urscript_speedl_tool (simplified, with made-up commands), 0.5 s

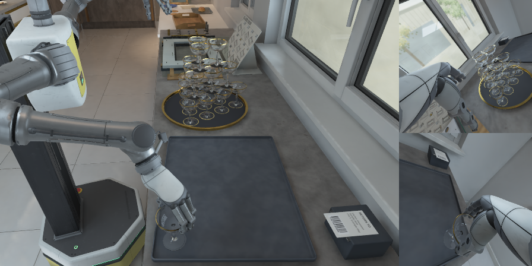R -62 593 467, 0 100 1, 76 1 -65, 77, tips 11 4 134, 25 94 136, 7 100 136, -12 100 131. L -211 319 1478, 28 95 -12, -87 31 38, 104, tips 9 10 133, 25 -112 135, 6 -113 135, -11 -113 131. Base. Camera 704, 0 58 81, 100 0 0

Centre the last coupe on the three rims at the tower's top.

right: speedl(in_tool([0.000, 0.000, -0.022, 0.00, 0.00, 0.00]), a=5)
right: rq_move(106)
right: set_thumb([0.000, 0.005, -0.001])
right: set_index([0.001, -0.006, 0.000])
right: set_middle([0.000, -0.004, 0.001])
right: set_ring([0.000, -0.004, 0.000])
left: speedl(in_tool([0.000, 0.000, 0.000, 0.00, 0.00, 0.00]), a=5)
left: rq_move(0)
left: set_thumb([0.000, 0.000, 0.000])
left: set_index([0.000, 0.000, 0.000])
left: set_middle([0.000, 0.000, 0.000])
left: set_ring([0.000, 0.000, 0.000])
set_base([0.000, 0.000, 0.000])
